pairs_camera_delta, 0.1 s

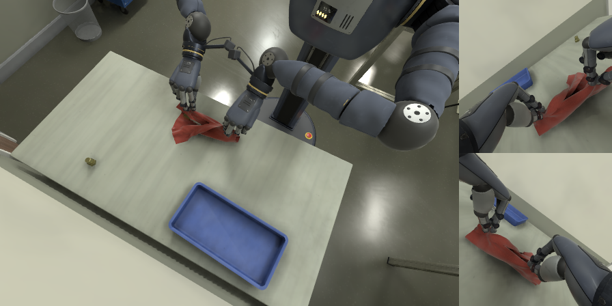R -119 -147 689, -7 68 73, -29 68 -67, 0, tips 14 45 123, 23 48 125, 6 55 126, -10 43 56, -22 41 51. L 0 -72 665, -23 45 86, 51 -70 51, 0, tips 16 -40 126, 27 -50 126, 7 -51 125, -10 -43 56, -22 -42 51. Camera 1536, 5 -36 -93

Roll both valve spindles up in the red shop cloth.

R: position x=-1 y=+3 z=+2 rotation rx=-2.2 ry=-1.4 rz=+0.5 thumb thumb_x=+3 thumb_y=+17 thumb_z=-7 index index_x=-3 index_y=-10 index_z=-5 middle middle_x=-1 middle_y=-12 middle_z=-5 ring ring_x=+0 ring_y=+0 ring_z=+0 little little_x=+1 little_y=+0 little_z=+1 | L: position x=-1 y=+1 z=+1 rotation rx=-0.4 ry=-0.6 rz=+0.2 thumb thumb_x=+1 thumb_y=-26 thumb_z=-11 index index_x=-6 index_y=+12 index_z=-5 middle middle_x=-1 middle_y=+10 middle_z=-5 ring ring_x=+0 ring_y=+0 ring_z=+0 little little_x=+1 little_y=+0 little_z=+0
